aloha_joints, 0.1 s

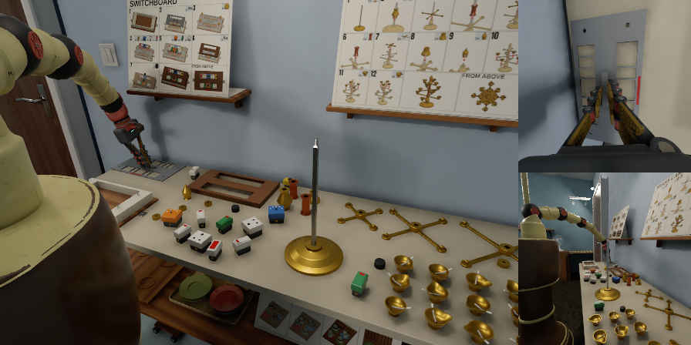R joints -26 81 9 34 -19 50 -41, 821 310 30, 21 -18 -96, -96 16 -24, 12. Torso joints 340. Base. Camera -256 -534 593, 85 28 -45, 29 -96 -5
[-0.456, 1.417, 0.159, 0.596, -0.338, 0.877, -0.724, 0.09, 0.340, 0.000, 0.000, 0.000]

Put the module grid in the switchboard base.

[-0.458, 1.407, 0.162, 0.603, -0.337, 0.880, -0.723, 0.00, 0.340, 0.000, 0.000, 0.000]
